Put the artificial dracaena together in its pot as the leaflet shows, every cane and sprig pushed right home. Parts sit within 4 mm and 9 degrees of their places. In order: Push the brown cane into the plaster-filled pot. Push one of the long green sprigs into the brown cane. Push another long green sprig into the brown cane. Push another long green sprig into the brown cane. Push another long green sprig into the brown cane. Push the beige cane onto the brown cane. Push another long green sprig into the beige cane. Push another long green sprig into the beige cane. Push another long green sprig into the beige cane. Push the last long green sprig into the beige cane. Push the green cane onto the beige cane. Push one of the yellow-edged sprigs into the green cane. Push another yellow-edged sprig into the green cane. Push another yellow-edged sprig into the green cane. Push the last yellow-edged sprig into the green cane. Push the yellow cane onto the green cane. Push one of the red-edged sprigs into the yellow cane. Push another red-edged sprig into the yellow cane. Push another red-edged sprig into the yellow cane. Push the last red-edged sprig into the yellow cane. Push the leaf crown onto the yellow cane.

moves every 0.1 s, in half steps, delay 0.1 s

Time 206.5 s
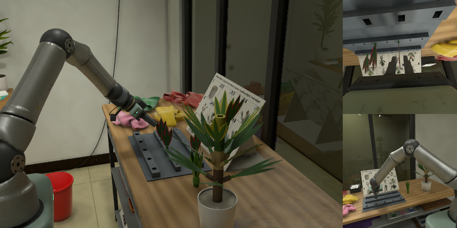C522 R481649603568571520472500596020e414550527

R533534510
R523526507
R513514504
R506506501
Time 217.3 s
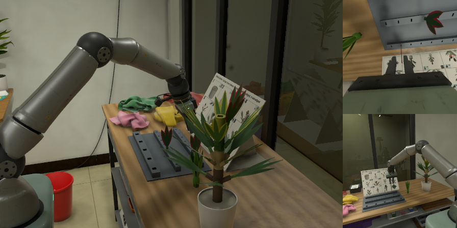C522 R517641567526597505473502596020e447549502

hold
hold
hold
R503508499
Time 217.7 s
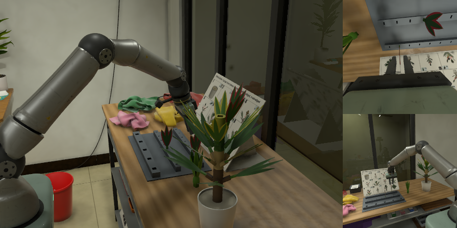C522 R517642567525597507472500596020e447550501

R504522500
R510542503
R513556504
R518564504
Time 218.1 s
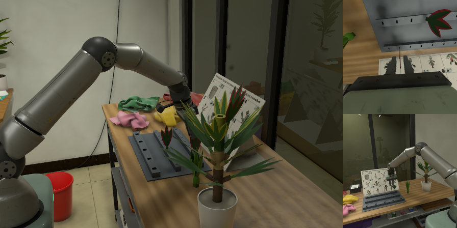C522 R519649568525597507472500596020e449552503

R516562504
R512546504
R507528504
R504512502
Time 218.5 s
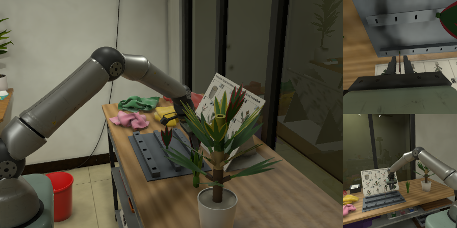C522 R522660568525597507472500596020e453560506

hold
hold
R500500500500500500480
hold
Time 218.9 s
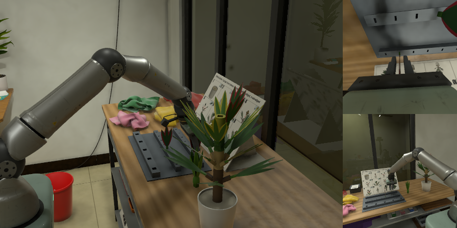C522 R522661569525597507472500596019e454561507

hold
hold
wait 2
R500490500
R500478500
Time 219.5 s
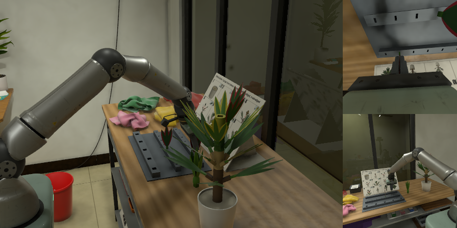C522 R522661569525597507472500596002e454561507

R498462499
R500448496
R500434482498500499500e491466473
R503424466496498498500
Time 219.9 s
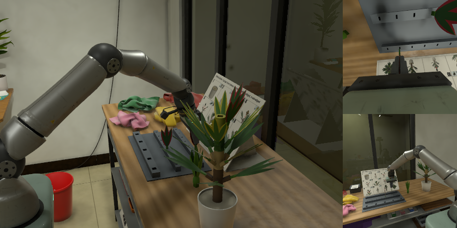C522 R522652568525597507472500596002e452557505

R503418450496498500500
R500416442494498499500
R500418437495498497500
R499420435493496496500
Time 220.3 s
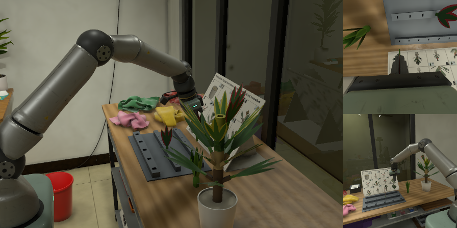C522 R522633556527596504470504595002e448546496

R500420433493496496500
R500420433493496496500
R499422430492496498500
R497422429492494498500
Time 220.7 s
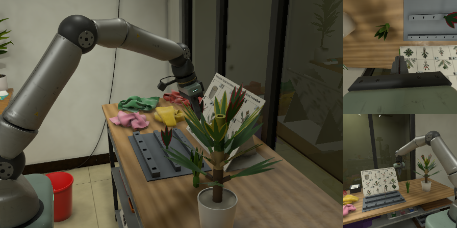C522 R522616542529596500467510594002e440535486

R498422428490494497500
R498424428491494496500
R499426426491494496500
R498426423490494497500
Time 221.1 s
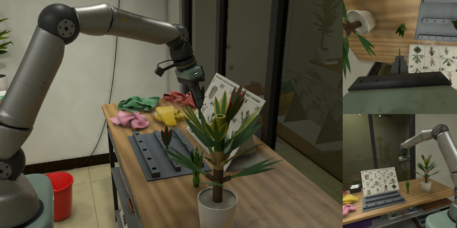C522 R522599526532595496463516591002e432528477

R499430421488494496500
R500434420488494496500
R500436415488492496500
R501442411488490496500
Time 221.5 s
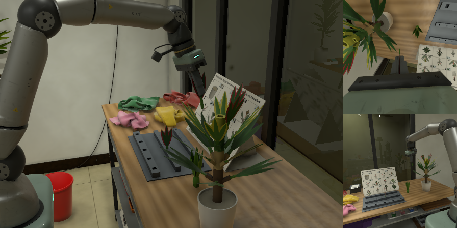C522 R522583508535593490459525588002e423523470

R504452406488490496500
R507462405488492496500
R510482413490492497500
R510502425491492496500
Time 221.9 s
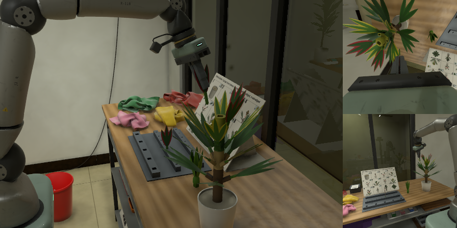C522 R523573487539591485454533582002e416520464

R511518447
R508524470496498498500
R507522486
R503514495
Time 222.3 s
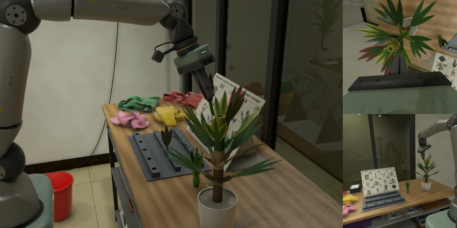C522 R525577477541590483451537579002e414519462

R501506498
hold
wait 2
R500502500
R501504498
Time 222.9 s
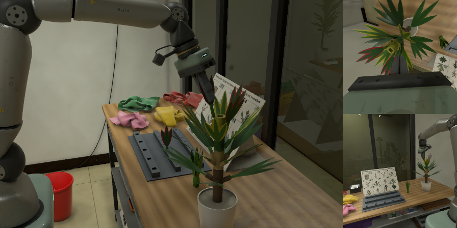C522 R525578477541590483452537579002e415519462

R502508496
R502510496
R502510496
R502508496
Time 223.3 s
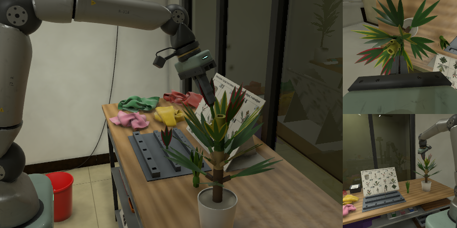C522 R526580476541590483452537579002e415519462

R502508496
R502508496
R502510496
R502510496
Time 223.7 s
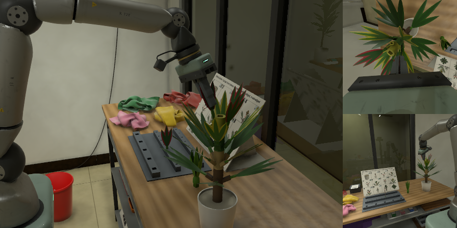C522 R526582475541590483452537579002e415519462

R502510496
R502508496
R501506498
hold
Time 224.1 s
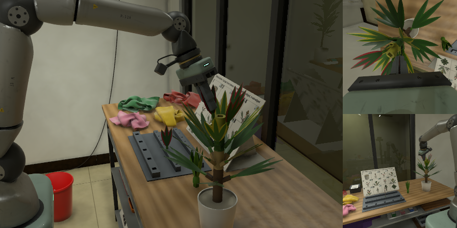C522 R526584474541590483452537579002e416519462

hold
hold
R500502500501500503524
R500500500
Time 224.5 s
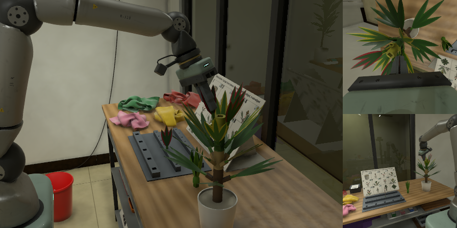C522 R526584474541590483452537579007e416519462

R502498501
hold
hold
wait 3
R495490502
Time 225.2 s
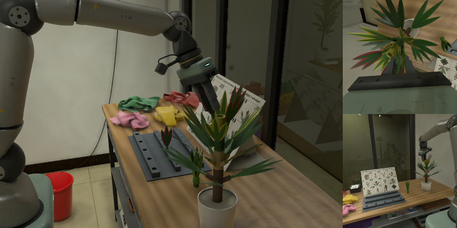C522 R526584475540590483451537579026e416519462

R488476505
R480458508
R477446511
R471436513
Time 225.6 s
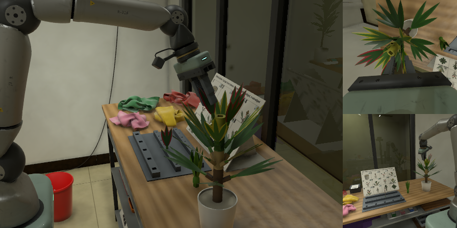C522 R524579475540590483451537579026e413519462

R468434515
R470448521502502501500
R472468529504504504500
R472498548505506507500
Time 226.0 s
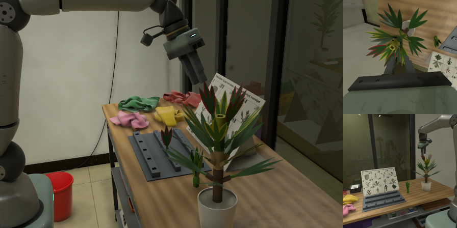C522 R517566479540590483452536580026e408517461

R469524567506508510500
R469544581506508510500
R473558585506506510494
R475564586506506510500
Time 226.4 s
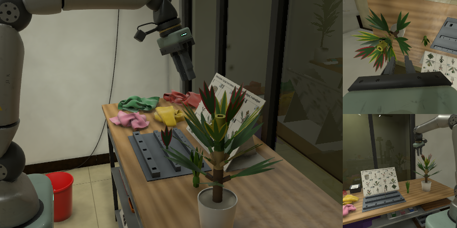C522 R511569493533593485454530584026e409518464

R478566585505508509500
R480566586505508509500
R482566585507506508500
R484568586507506508500
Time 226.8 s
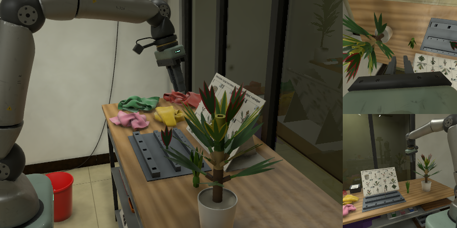C522 R505584512526596487457523587020e415520469

R484568586505506509500
R486566587505506509500
R484566586507506508500
R484566586507506508500e546530538
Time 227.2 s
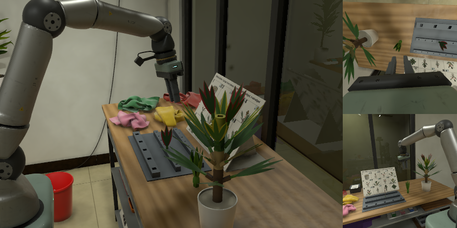C522 R502599531519598490460517590020e425525477

R486566587505506507500
R488564588505506507500
R485564589505506507500
R488564588506506510500
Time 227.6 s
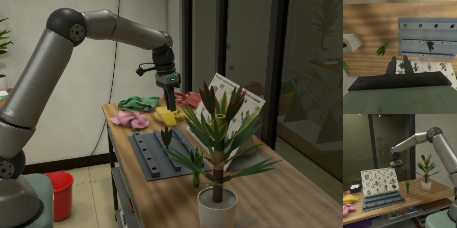C522 R499613550513599493464511592020e434532488

R488564588506506510500
R486562587507508508500
R485562584507508508500
R490556571505506507500
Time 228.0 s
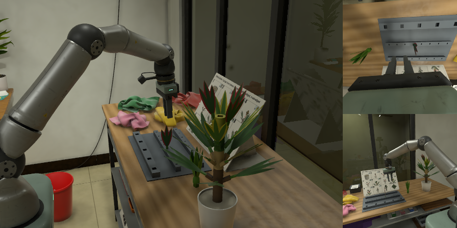C522 R495627570505600497468505595020e442544500

R491550554504504506500
R492536534504502504500
R497522519
R498510508
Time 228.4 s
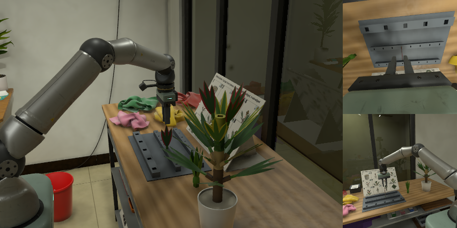C522 R493638582500600500471500596020e446555509

R499504502
hold
hold
R500508500
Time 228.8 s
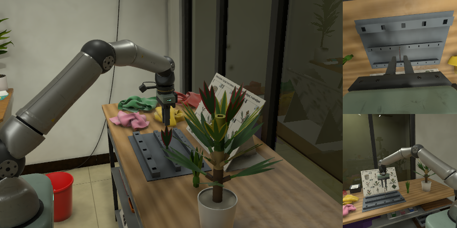C522 R493640583500600500471500596020e446555510

R500520500
R500538500
R500554500
R500560500
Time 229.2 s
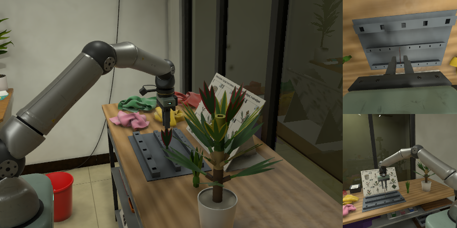C522 R493644583500600500471500596020e447557511

R500558500
R500544500
R500526500
hold
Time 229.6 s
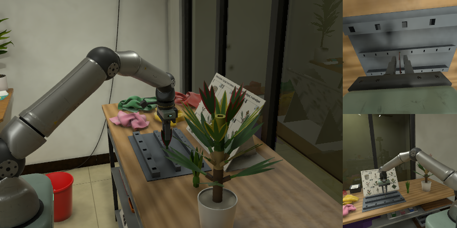C522 R493656583500600500471500596020e449561513

R500502500
R500500500500502500480
hold
hold
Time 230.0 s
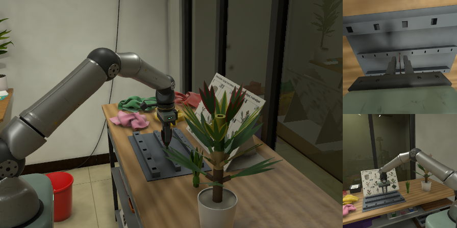C522 R493658583500600500472500596020e449562513

hold
hold
hold
R500490500
R500478500
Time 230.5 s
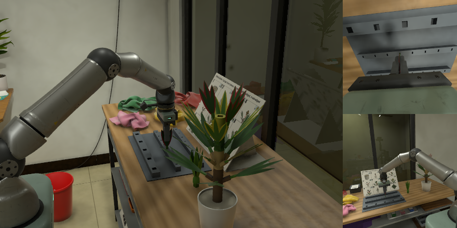C522 R493657583500600500472500596002e449562513

R500462500
R499448497500498500500e497480483
R496434485500492500500
R495424469499486497500
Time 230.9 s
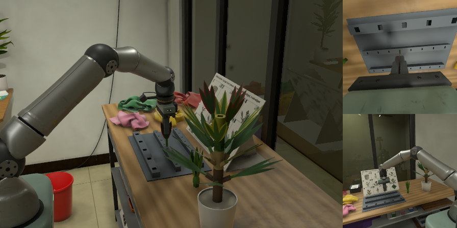C522 R493648582500600500471500596002e448559511

R494418454498480495500
R493416443498474495500
R493416434498472495500
R494418432498470495500
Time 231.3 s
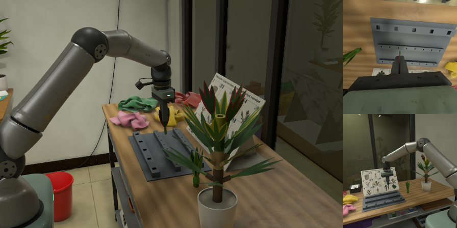C522 R492630571504600500455502589002e443545501

R496420431496468494500
R500422428496470494500
R500424428496470494500
R501424427496468494500
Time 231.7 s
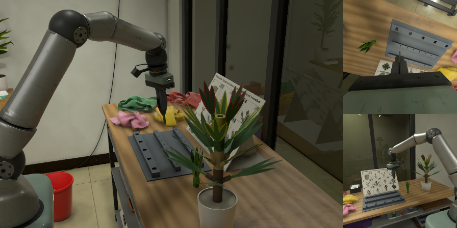C522 R491612556510600500435506576002e435532487

R503426426496466496500
R507428423496468494500
R507430423496468494500
R508428421496468494500
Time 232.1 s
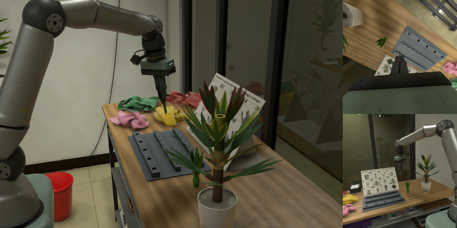C522 R492596539515599501419511557002e424524474

R510432420496468494500
R512434417495466493500
R514436418495466493500
R517440417496466494500
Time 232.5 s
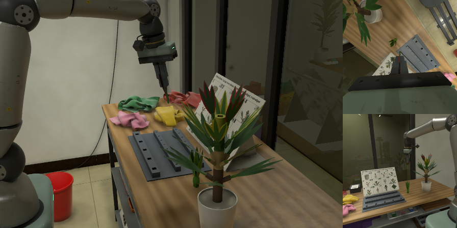C522 R494580521520598503408517534002e412519466

R518444413496466494500
R519444411497466492500
R524450411497464492500
R525456410496464494500
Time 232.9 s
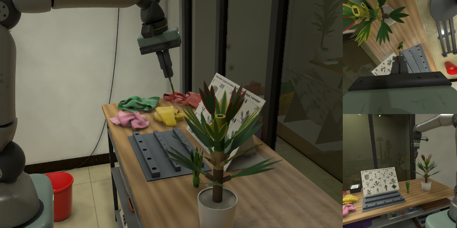C522 R499568502524597507403523509002e403516461

R528464407496464494500
R531470406497464492500
R534480405498466490500
R537492407498466490500
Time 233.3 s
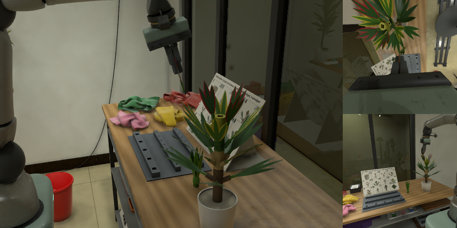C522 R505560481527596512406528482002e401516459

R542510411497466492500
R544528419497468492500
R540546442500472491500
R534554463500480491500
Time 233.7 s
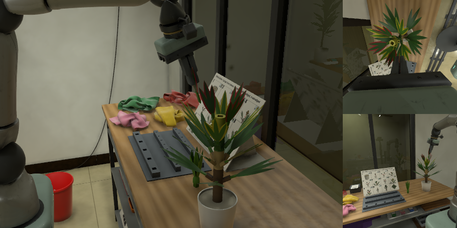C522 R514564463529594518415534459002e406517455

R528550485499488493500
R518540500497494496500
R509524504
R503514504
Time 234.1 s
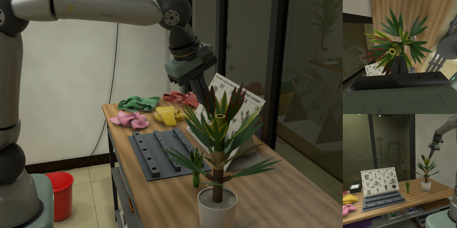C522 R519574460531593520421537452002e411518453

R502506501
hold
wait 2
R500502500
R503506499
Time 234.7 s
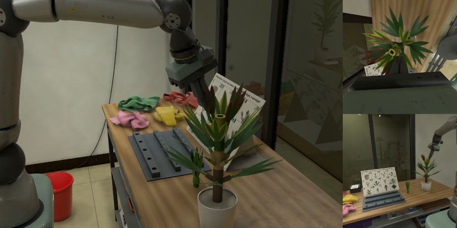C522 R520575460531593519421537452002e411518453

R504508500
R504510502
R503510504
R504510502
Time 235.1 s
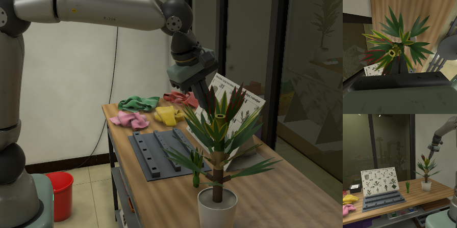C522 R520576460531593519421537452002e412518453

R504510502
R504508502
R503508504
R504508502
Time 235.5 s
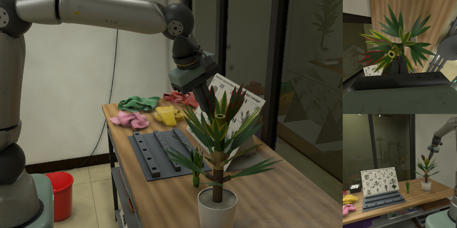C522 R521579461531593519421537452002e413518453

R504508502
R504510502
R501508503
R500500500
